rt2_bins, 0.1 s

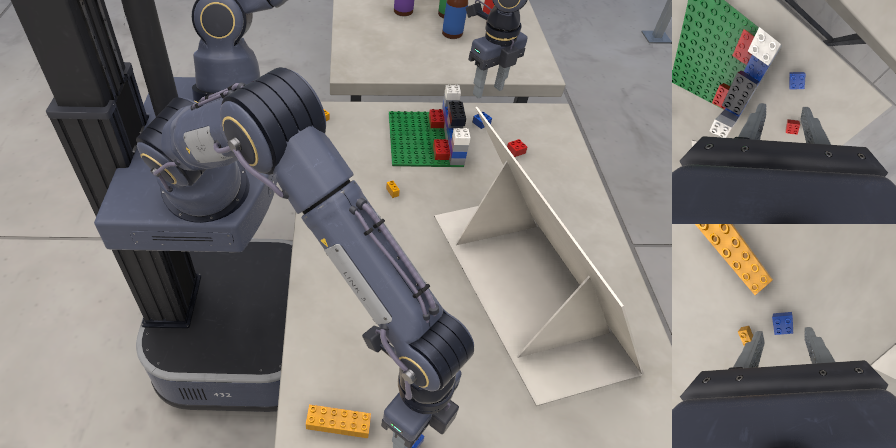R 429 -573 58, 0 0 -100, 63 77 0, 56. L 634 167 123, 0 0 -100, 87 50 0, 48. Base. Camera 328 -894 851, -2 67 -75, 100 3 0

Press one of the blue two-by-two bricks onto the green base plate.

0 128 128 128 128 128 128 124 131 136 119 128 129 133 136 128 128 128
